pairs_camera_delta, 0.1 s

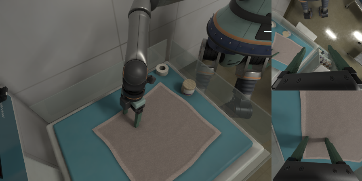R -19 102 613, -8 66 75, 62 62 -48, 59. L 444 -103 366, 7 58 81, 97 14 -18, 80. Camera 573, -7 -58 -81

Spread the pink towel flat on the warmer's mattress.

R: position x=-22 y=-8 z=+11 rotation rx=+0.4 ry=-0.2 rz=+0.2 grip=-1 | L: position x=+0 y=+0 z=+0 rotation rx=+0.0 ry=+0.1 rz=+0.0
